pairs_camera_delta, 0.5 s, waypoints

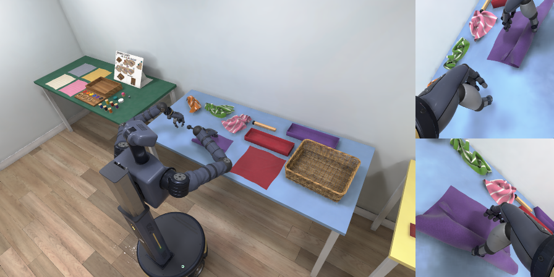R 13 8 1876, 14 67 73, 58 -65 49, 83, tips 15 -3 125, 21 95 126, 4 96 125, -12 96 121, -27 94 107. L -214 -96 1934, 3 75 66, -92 27 -27, 10, tips 15 -29 124, 15 -65 125, 6 -43 74, -10 -40 66, -21 -39 59. Base. Camera 1336, -10 -72 -69

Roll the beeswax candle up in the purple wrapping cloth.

R: position x=+8 y=-11 z=+4 rotation rx=+0.1 ry=+0.0 rz=+0.0 grip=-1 thumb thumb_x=+0 thumb_y=+0 thumb_z=+0 index index_x=+0 index_y=+0 index_z=+0 middle middle_x=+0 middle_y=+0 middle_z=+0 ring ring_x=+0 ring_y=+0 ring_z=+0 little little_x=-1 little_y=+3 little_z=-2 | L: position x=+0 y=+0 z=+0 grip=+1 thumb thumb_x=+0 thumb_y=+0 thumb_z=+0 index index_x=+0 index_y=+0 index_z=+0 middle middle_x=+0 middle_y=+0 middle_z=+0 ring ring_x=+0 ring_y=+0 ring_z=+0 little little_x=+0 little_y=+0 little_z=+0 | base forward=+0 left=+0 turn_left=+0.0
